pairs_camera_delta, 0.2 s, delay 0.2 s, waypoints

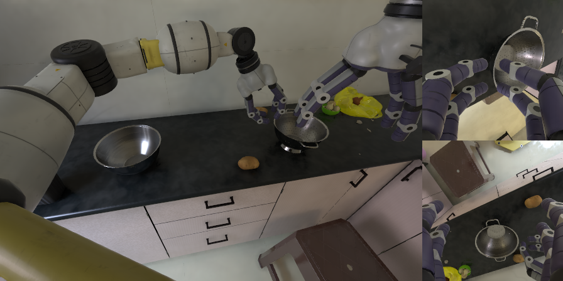R 370 -54 480, 0 75 66, -97 -16 19, 202, tips 29 -117 235, 29 116 235, -29 116 235, -29 -116 235. L 264 -121 790, 50 65 57, 87 -38 -32, 24, tips 30 26 235, 29 -23 235, -29 -23 234, -29 23 234. Camera 1455, 0 -75 -66

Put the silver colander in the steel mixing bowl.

R: position x=+0 y=+0 z=+0 | L: position x=+27 y=+40 z=+17 rotation rx=-0.2 ry=+0.1 rz=+0.4 grip=+19 thumb thumb_x=+0 thumb_y=+9 thumb_z=+0 index index_x=+0 index_y=-11 index_z=+0 middle middle_x=+0 middle_y=-12 middle_z=+0 ring ring_x=+0 ring_y=+12 ring_z=+0
